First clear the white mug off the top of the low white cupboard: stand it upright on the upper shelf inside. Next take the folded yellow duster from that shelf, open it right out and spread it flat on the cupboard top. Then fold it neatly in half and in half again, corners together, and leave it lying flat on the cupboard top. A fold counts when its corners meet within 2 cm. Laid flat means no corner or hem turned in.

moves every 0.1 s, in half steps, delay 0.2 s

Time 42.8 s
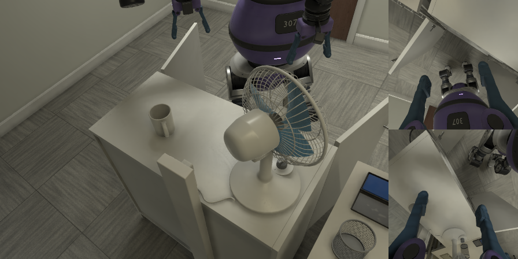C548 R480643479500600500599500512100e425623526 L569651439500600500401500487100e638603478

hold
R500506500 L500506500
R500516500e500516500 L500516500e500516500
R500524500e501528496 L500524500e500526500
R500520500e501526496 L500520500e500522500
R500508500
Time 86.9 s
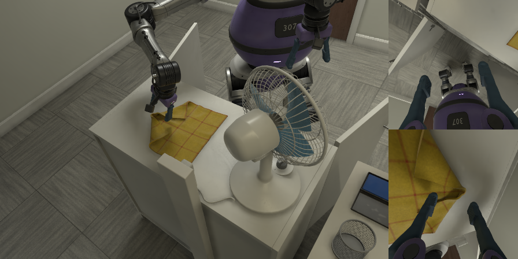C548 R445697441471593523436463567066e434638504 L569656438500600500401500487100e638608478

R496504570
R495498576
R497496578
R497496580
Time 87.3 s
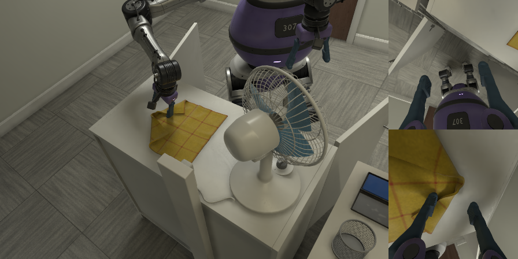C548 R445700455471593523436463567066e428635516 L569656438500600500401500487100e638608478

R497494580
R498480572
R498468554
R501466496500502500500
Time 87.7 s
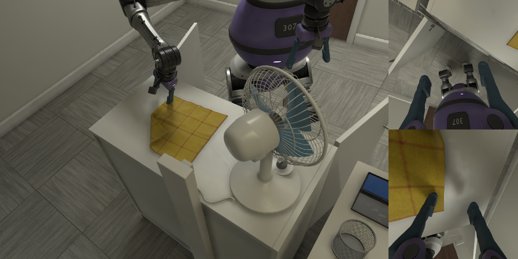C548 R444699471471593523436463567066e425630527 L569656438500600500401500487100e638608478

R501472436498500502500
R504486404
R505494396497500504500
R507496396
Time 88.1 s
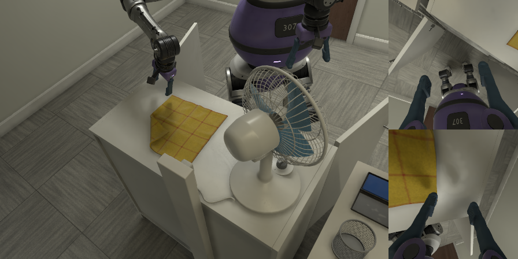C548 R444693471471593522436464568066e425629529 L569656439500600500401500487100e638608478

R506496402495498503500e532524418
R503498420e527510437
R502498444
R502500472
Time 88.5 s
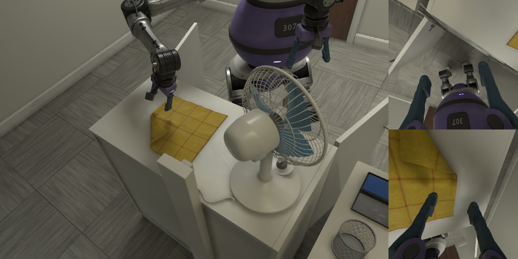C548 R445691446469593520436464568066e432636507 L569656438500600500401500487100e638608478

R501500492498500502500
R498500500
hold
hold
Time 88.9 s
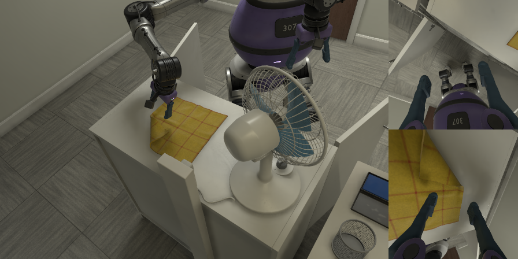C548 R445691441468593520437464568066e433637504 L569656438500600500401500487100e638608478

R500500500
R500506500496498501500
R502516500487496506500
R500530502485496506500
R494542499489498505500
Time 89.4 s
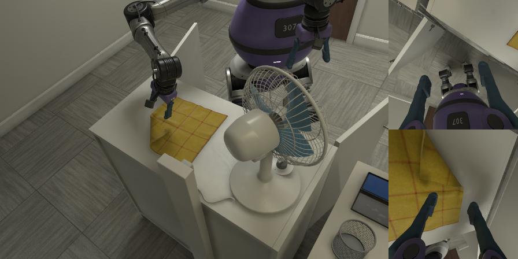C548 R445692441467593517436465569066e433637506 L569656438500600500401500487100e638608478

R479540493493500503500
R458522484
R442508480
R439500477
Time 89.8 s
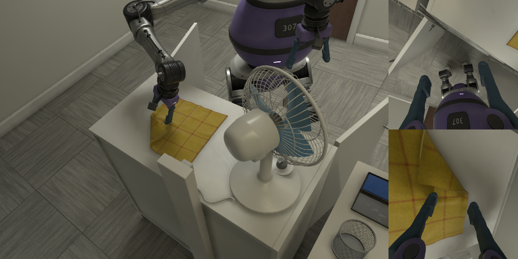C548 R443700440464593510437468570066e432638508 L569656438500600500401500487100e638608478

R435498475
R431496472
R429496472
R429496474
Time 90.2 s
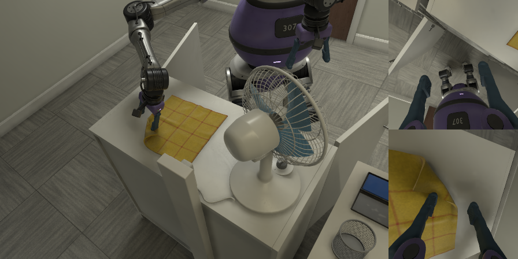C548 R430701435464593510437468571066e432638507 L569656439500600500401500487100e638608478

R435496477
R446496480
R468488485495496493500
R489474490489494478500
